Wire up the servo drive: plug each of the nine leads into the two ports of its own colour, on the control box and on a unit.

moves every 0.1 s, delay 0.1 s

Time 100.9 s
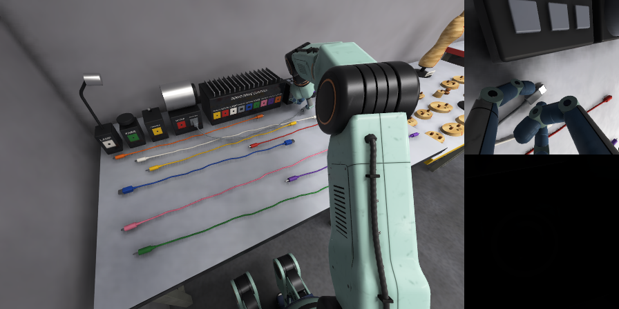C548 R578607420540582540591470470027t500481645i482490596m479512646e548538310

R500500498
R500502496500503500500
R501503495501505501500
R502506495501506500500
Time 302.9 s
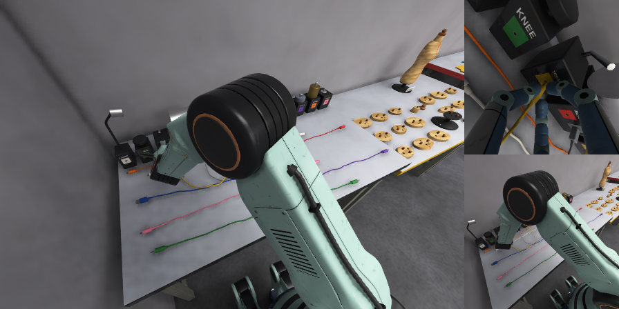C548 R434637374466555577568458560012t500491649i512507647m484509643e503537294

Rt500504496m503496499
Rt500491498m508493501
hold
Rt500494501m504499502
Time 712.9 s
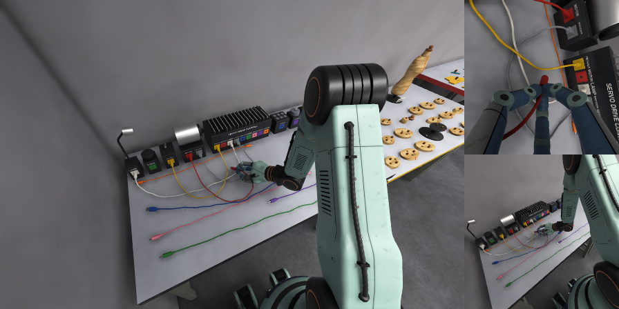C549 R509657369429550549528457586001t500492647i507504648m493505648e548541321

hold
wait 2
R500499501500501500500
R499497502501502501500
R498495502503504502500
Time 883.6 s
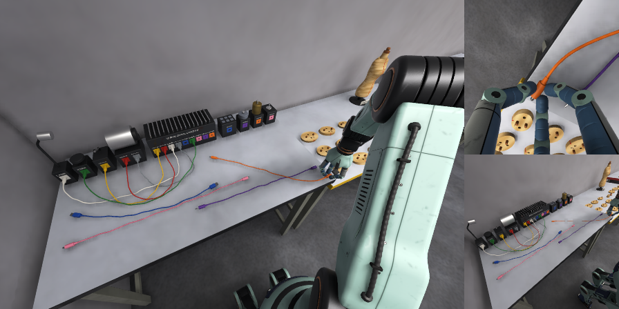C548 R605660365500600500451500587012t500483647i510507647m490507647e572536312

R493500505500486500500
R493500505500486500500
R493501505500486500500
R492501505500486500500
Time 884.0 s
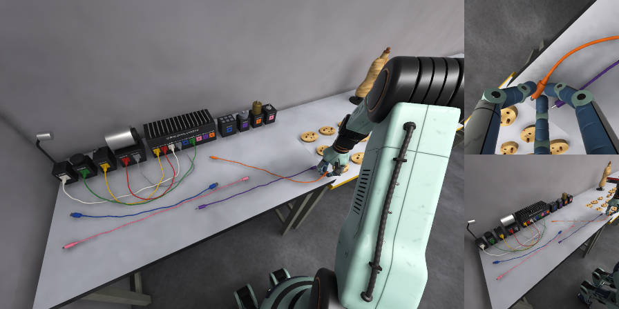C548 R602660367500600500434500575012t500483647i510507647m490507647e571536313

R492501505500486500500
R492501505500487500500
R492501505500487500500
R492501505500486500500
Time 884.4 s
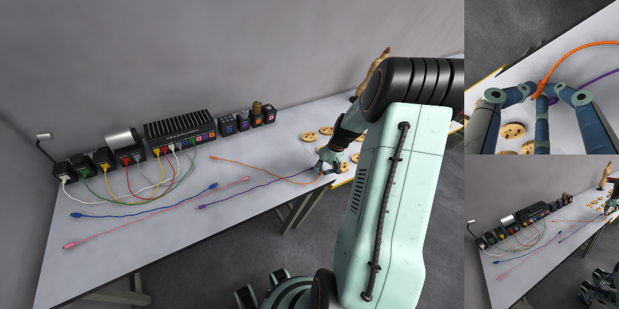C548 R599660370500600500419500559012t500483647i510507647m490507647e569537314

R492501505500486500500
R491501504500486500500
R491500503500487500500
R490500503500486500500
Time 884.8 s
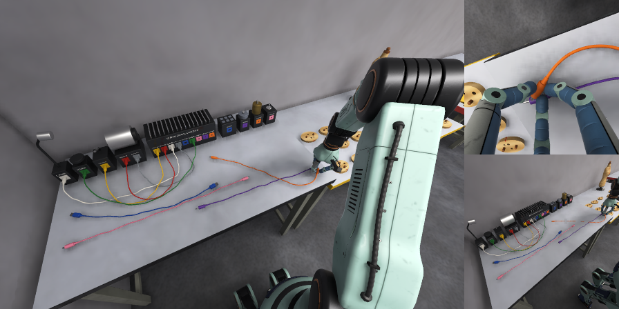C548 R595661371501600500409500541012t500483647i510507647m490507647e568537315

R489501504500486501500
R489501504500487501500
R489501503500486500500
R488502502500486500500
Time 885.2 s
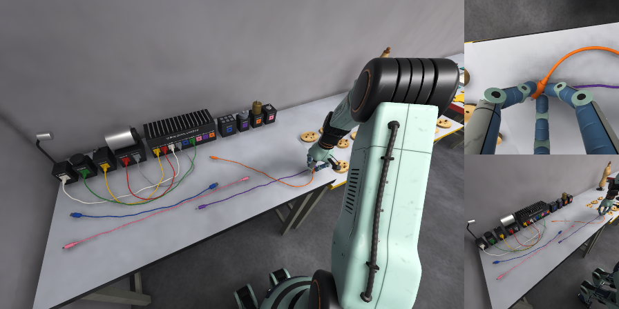C548 R590661373500600500402500521012t500484647i510507647m490507647e566537316

R486502502500486500500
R486502502500487500500
R487501502500487500500
R489501502500489500500
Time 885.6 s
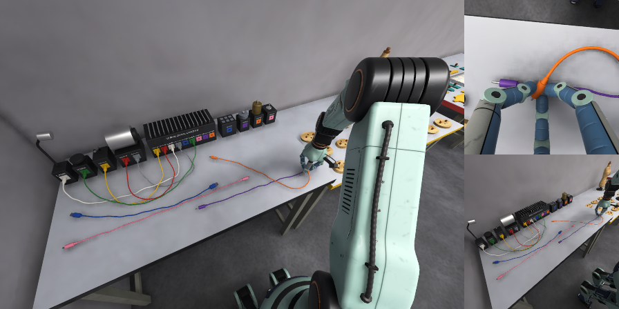C548 R584662374500600500400500500012t500484647i510507647m490507647e563537317

R491501501500492500500
R494501500500494500500
R497500500500496500500
hold
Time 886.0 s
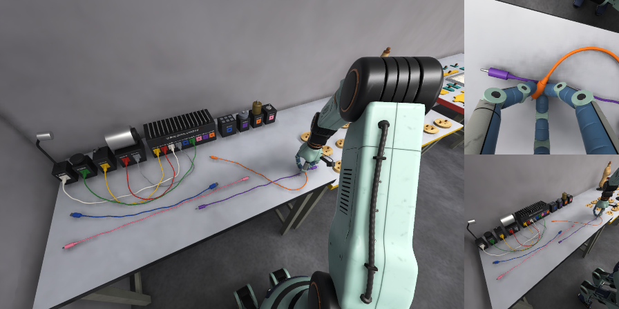C548 R581662374500600500401500488012t500484647i510507647m490507647e561537317

hold
R500501502t500502499
R499502503
R499504502t500504498
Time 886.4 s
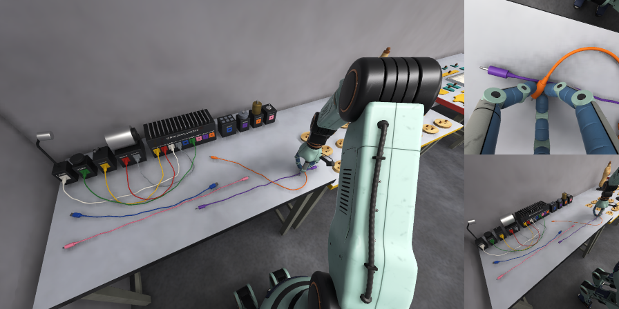C548 R581662375500600500401500487012t500483647i510507647m490506647e561537317

R499504501t500506498
R500503501t500508497i499496499m500497500
R500502500t500510496
hold
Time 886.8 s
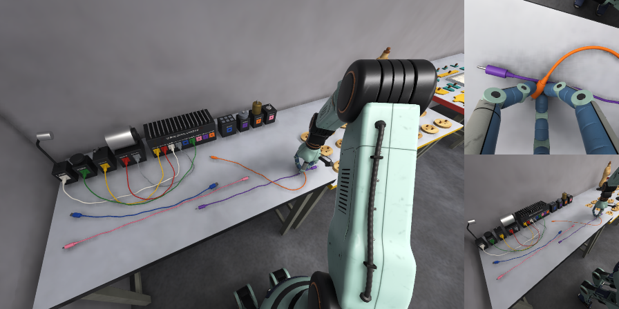C548 R580664375500600500401500487011t500483647i510506647m489506647e561539318

hold
hold
hold
Rt500485499i503502500m497502500
Rt500487497i504502500m496503500
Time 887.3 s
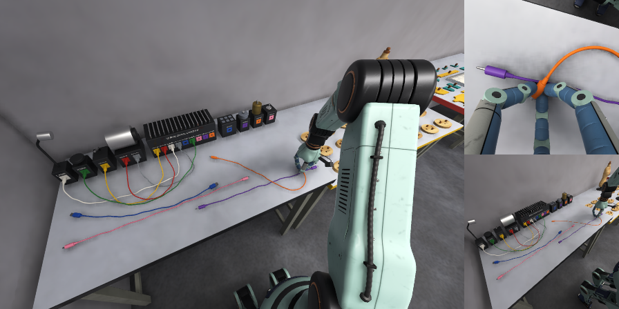C548 R580664375500600500401500487011t500484647i510507647m489507648e561539318

Rt500489496i506503500m494503500
Rt500496500i502501500m498501500
Rt500501503i500499500m500499500
Rt500503503
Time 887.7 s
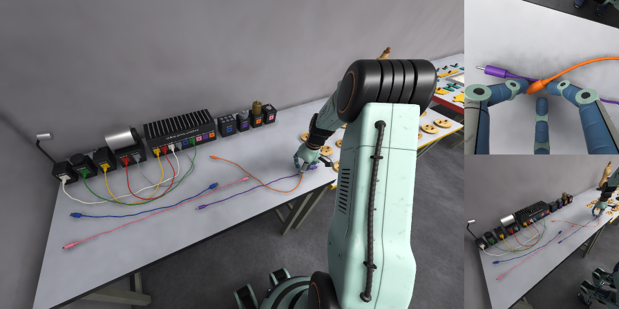C548 R580664375500600500401500487026t500471644i514509647m485509647e561539318

Rt500504501m501499499
hold
hold
R500499500
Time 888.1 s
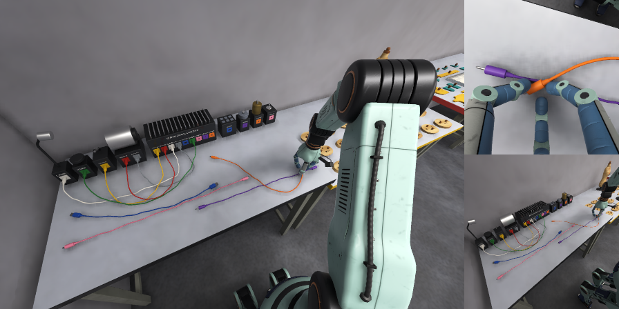C548 R580664375500600500401500487022t500475647i513508647m486508647e561539318

R500498500
R500497500
R500496501
R501495501
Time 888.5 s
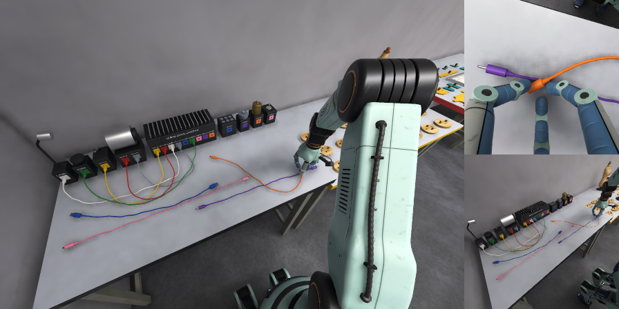C548 R580663375500600500401500487021t500475647i513508647m486508647e561538318

R501493500
R500493499
R500494499
R500496500
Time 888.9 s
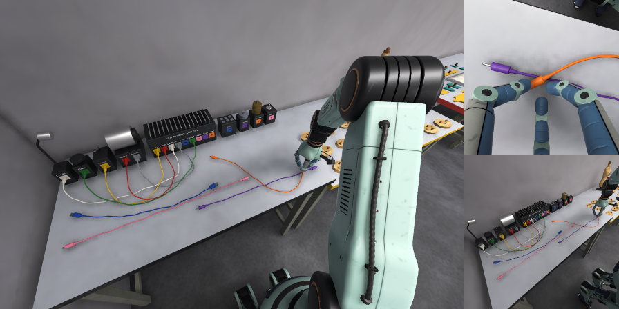C548 R580660375500600500401500487021t500475647i513508647m486508647e560537317

hold
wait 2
Rt500498500i497498500m503498500
hold
Rm503498500
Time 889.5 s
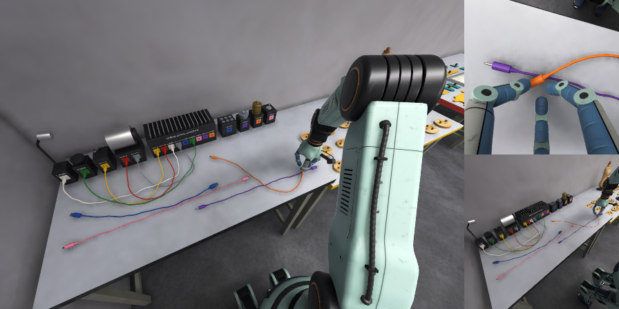C548 R580659375500600500401500487020t500474647i512507647m487507647e560536316

hold
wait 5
R501500500500501500500
R501500501500503500500
R500500501500506500500
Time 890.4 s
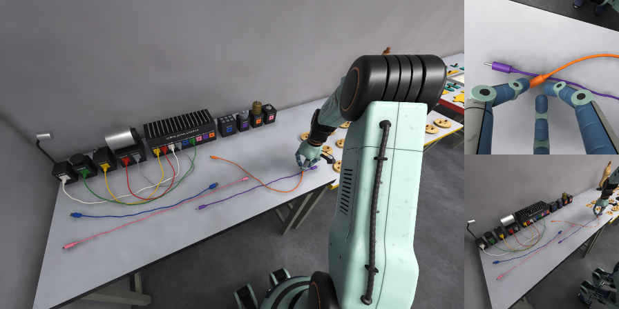C548 R581659375500600500401500488018t500473647i510506647m490506647e560536316

R500500501500509500500
R500501501500511500500
R500502502500513500500
R501503502500514500500
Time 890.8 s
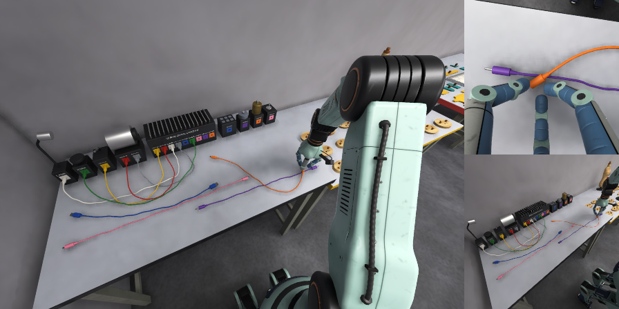C548 R581660376500600500400500500018t500473647i510506647m490506647e561537316

R501503501500513500500
R500503501500513500500
R499503501500514500500
R499504501500514500500
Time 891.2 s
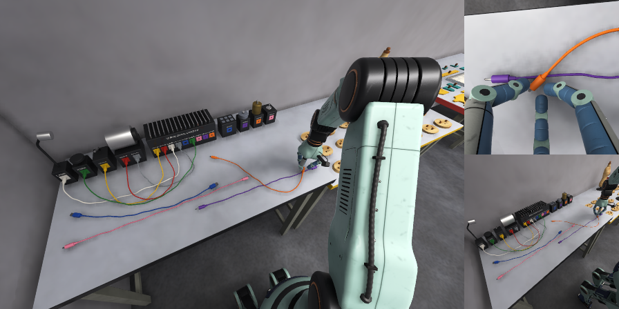C548 R581661376500600500402500521018t500473647i510506647m490506647e561538317

R500504501500513500500
R500505500500509500500
R500506500500505500500
R500506500
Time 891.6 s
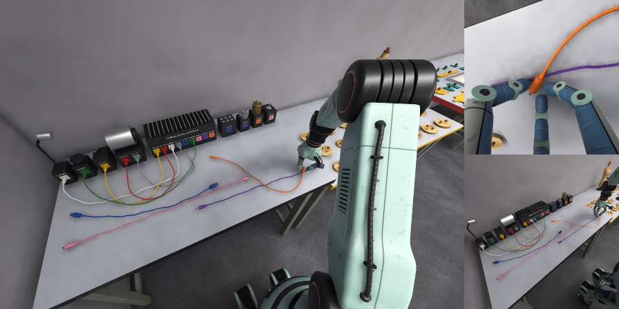C548 R581663377500600500408500539018t500473647i510506647m490506647e561539318

R501505500
R501504500
R501503500
hold
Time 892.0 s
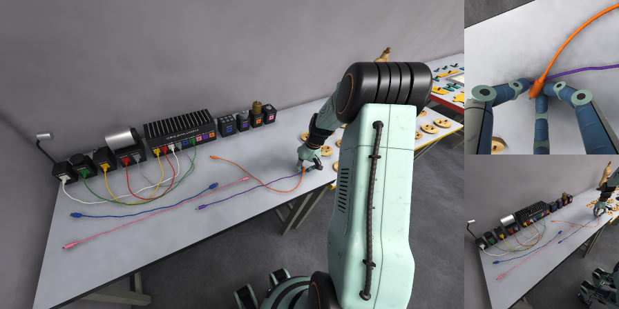C548 R581665377500600500408500540018t500473647i510506647m490506647e561540319

hold
hold
hold
R500499500
hold
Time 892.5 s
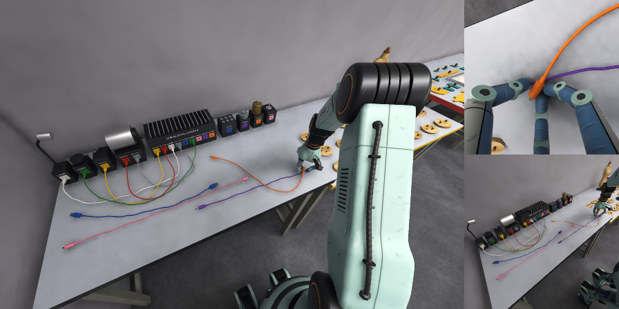C548 R581665377500600500408500540018t500473647i510506647m490506647e561540319

R500499500
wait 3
Rt500502501
hold
hold
Rt500502501
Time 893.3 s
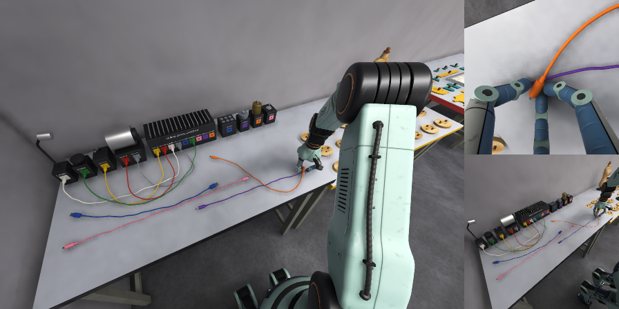C548 R581665377500600500408500540017t500475647i510506647m490506647e561540319

Rt500502501
Rt500503500
Rt500504499
Rt500505499
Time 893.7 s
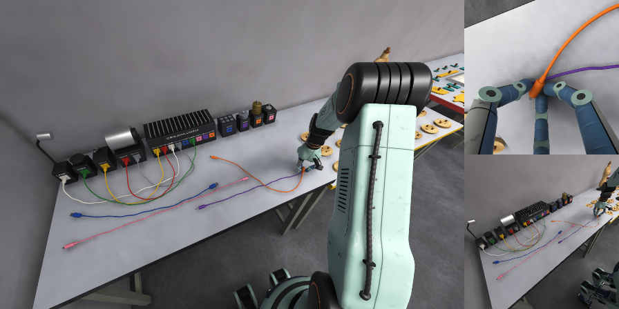C548 R581665377500600500408500540015t500477648i510506647m490506647e561540319

hold
Rt500504500
Rt500504499i500500499
Rt500505499
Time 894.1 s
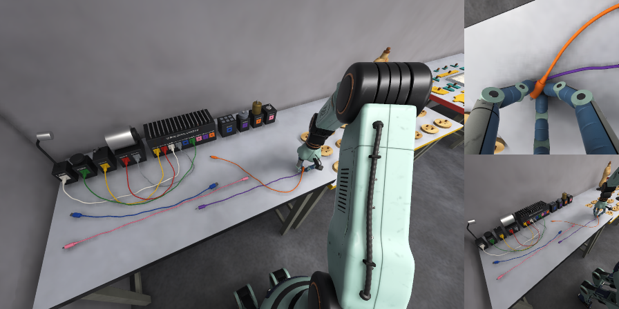C548 R581665377500600500408500540013t500481648i510506647m490506647e561540319

Rt500507498i501499500
Rt500507497i501498500m501498500
Rt500507497i500497500m501497500
Ri499496499m501496499
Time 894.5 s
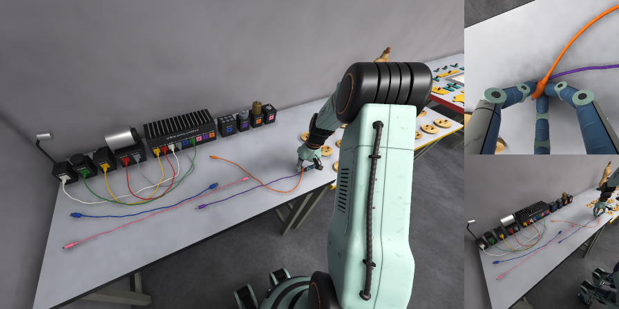C548 R581665377500600500408500540013t500483647i511507647m490507647e561540319

Ri498495499
hold
R500498500
R500497500501499500500
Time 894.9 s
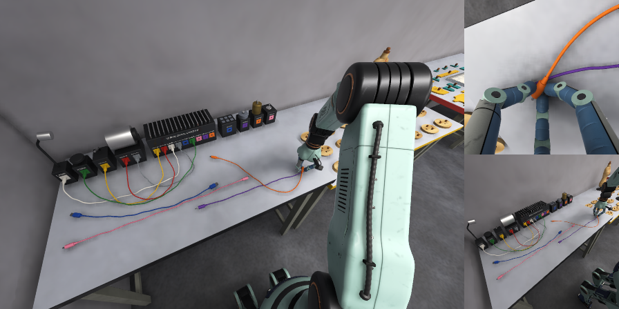C548 R581665377500600500408500540012t500483647i510507647m490507647e561540319

R498495500501496500500
R495493500500494500500
R492494500500492500500
R490495500500490500500
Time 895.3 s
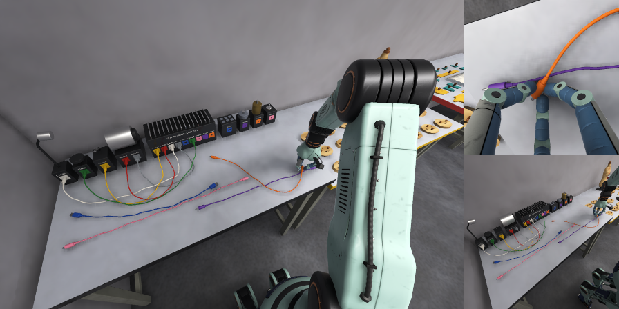C548 R580662377500600501406500534012t500483647i510507647m490507647e561539318

R489497499500489500500
R489498498500489500500
R489499497500489500500
R489500496500489500500
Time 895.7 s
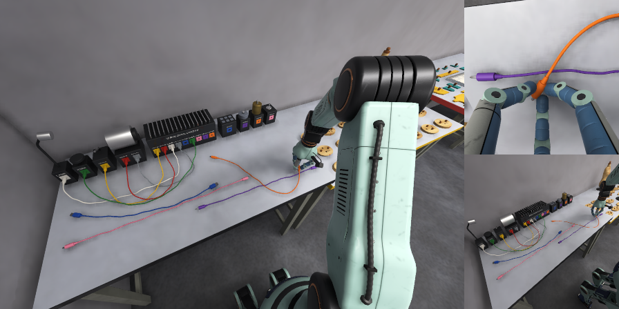C548 R575661376500600501402500518012t500483647i510507647m490507647e558537317

R490500495500489500500
R490500495500489500500
R490500495500489500500
R490500495499489500500
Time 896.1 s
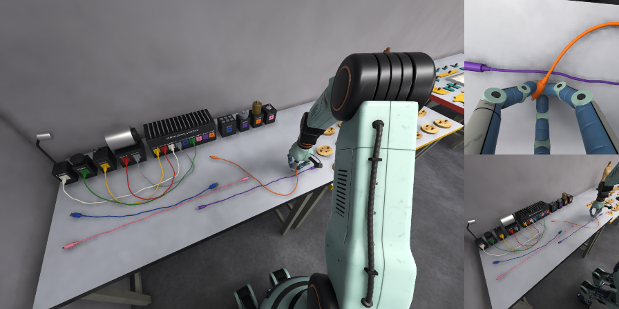C548 R570661374500600501400500501012t500483647i510507647m490507647e556536316

R490500494499489501500
R490500494500489501500
R491501494500489500500
R491502492500489500500
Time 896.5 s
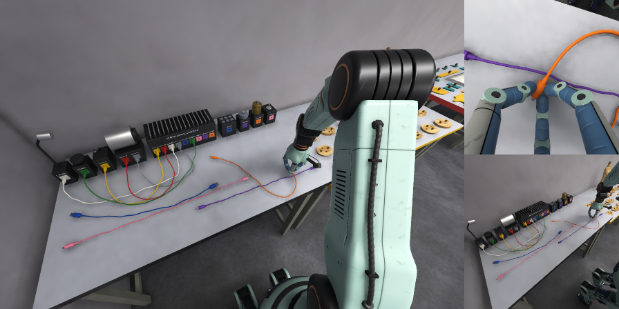C548 R566661371500600500401500484012t500483647i510507647m490507647e554534315

R492502493500490500500
R494502494500492500500
R496502496500495500500
R497501497500497500500
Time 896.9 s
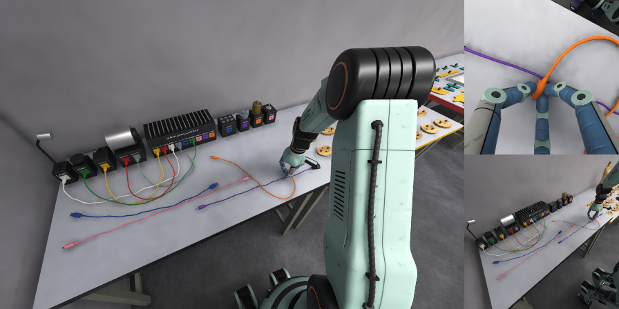C548 R563662369500600500404500471012t500483647i510507647m490507647e552533314

hold
hold
R501501498t500502499m500498499
R501502497m499497499
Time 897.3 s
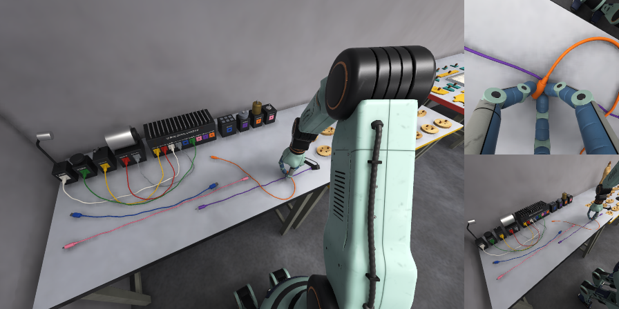C548 R562663368500600500405500469012t500483647i510507647m490507647e552533313

R501503497t500504498m499496499
R500503498t500507497i499497499m499495499
R500503499t500509495
Rt500511494m501496498
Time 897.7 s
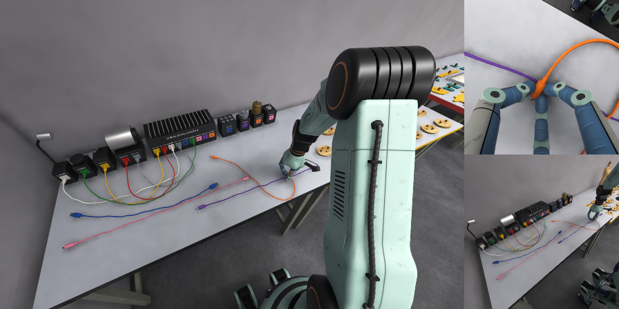C548 R563664367500600500405500469012t500482647i510506647m489506647e552533314

hold
hold
hold
hold
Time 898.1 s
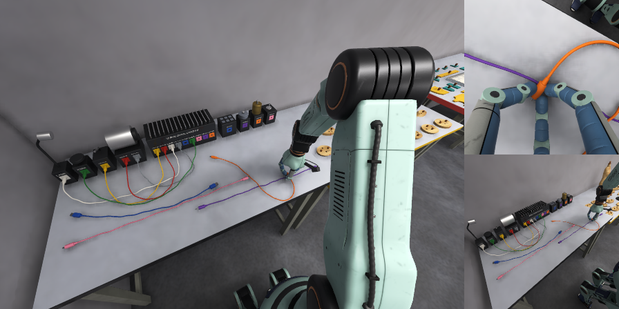C548 R563664367500600500405500469012t500484646i510508647m489507646e552533314

hold
Rt500487500i503502500m497502500
Rt500485499i504502500m496502500
Rt500486498i505503500m495503500
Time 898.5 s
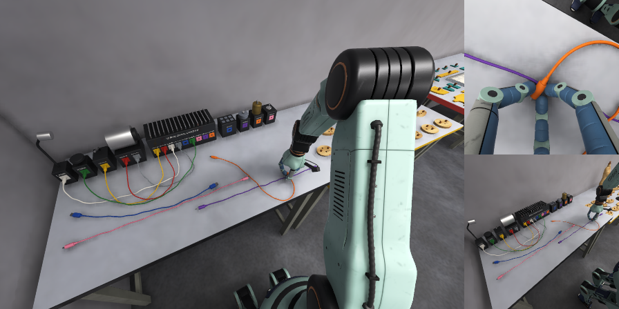C548 R563664367500600500405500469016t500479646i510508647m488507646e552533314

Rt500495500i502501500m498501500
Rt500503502i500499500m500500501
Rt500505502m502499501
Rt500505501
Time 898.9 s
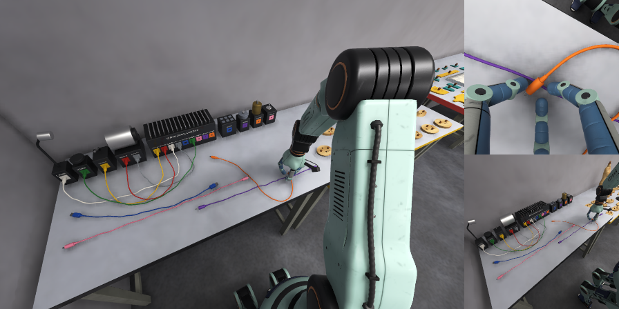C548 R563664367500600500405500469025t500472646i513509647m485509647e552533314

hold
hold
R501499500
R501498500
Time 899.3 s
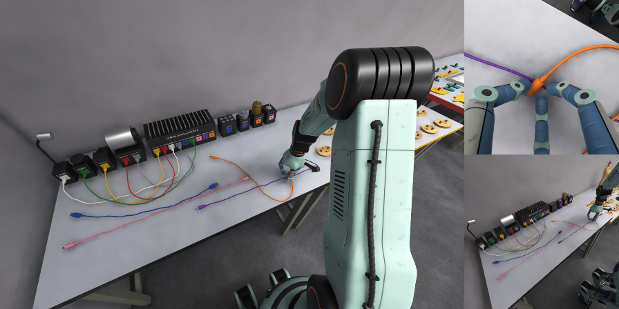C548 R563664367500600500405500469021t500475647i513508647m487508647e552533314

R501496500
R500494500
R500492500
R500492500
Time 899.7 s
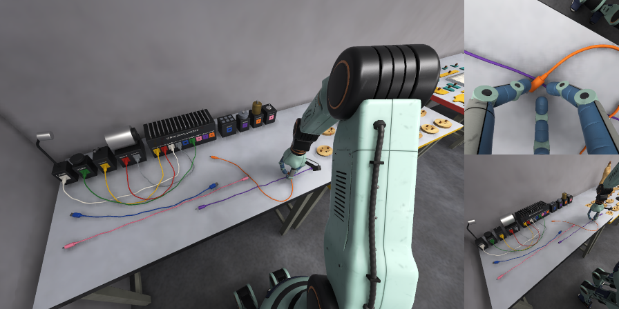C548 R563662367500600500405500469021t500475647i513508647m487508647e552532313

R500491500
R500491500
R500493500
R501495500
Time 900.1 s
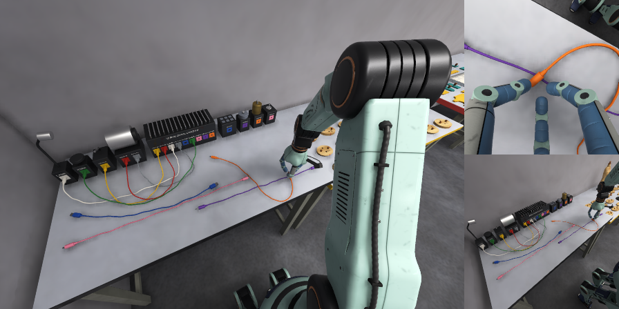C548 R563658367500600500405500469021t500475647i513508647m487508647e552530311

hold
hold
hold
B496500500
B484500500
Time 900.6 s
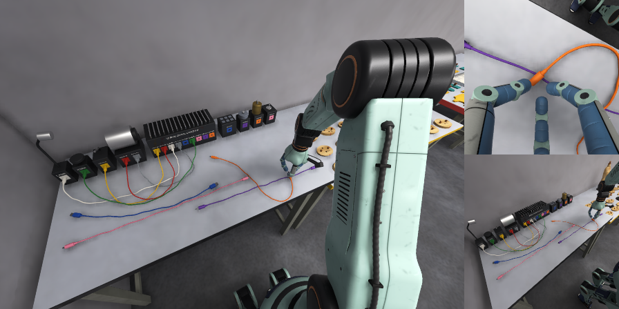C548 R563657367500600500405500469021t500475647i513508647m487508647e552530310

B472500500
B468500500
B476500500
hold
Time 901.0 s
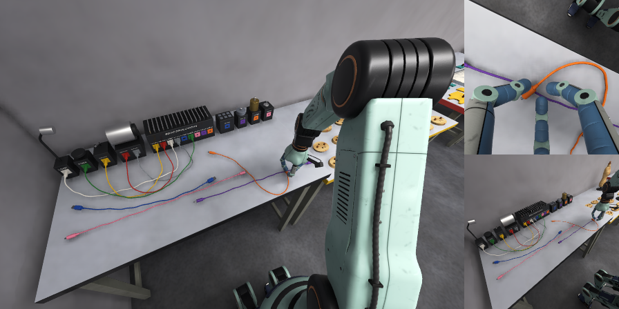C548 R564659366500600500405500469021t500475647i513508647m487508647e552532309

hold
hold
hold
hold
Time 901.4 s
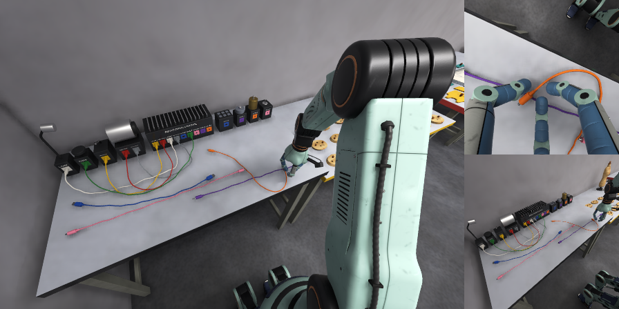C548 R567659368500600500405500469021t500475647i513508647m487508647e556531311

hold
hold
R500500500501501500500
R500499499502503499500
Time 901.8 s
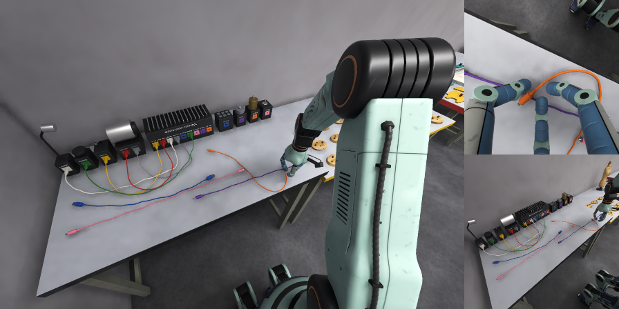C548 R567659368500600500405500469021t500475647i513508647m487508647e556531311

R499498499503507499500
R499498500504510499500
R499499500505512499500
R499500499506514499500
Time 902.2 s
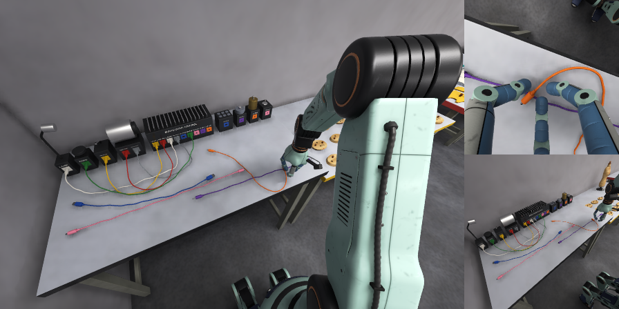C548 R563654370501600505403502478021t500475647i513508647m487508647e552526311

R499500500506515499500
R499501500506515500500
R499501500507515500500
R498501500507515500500
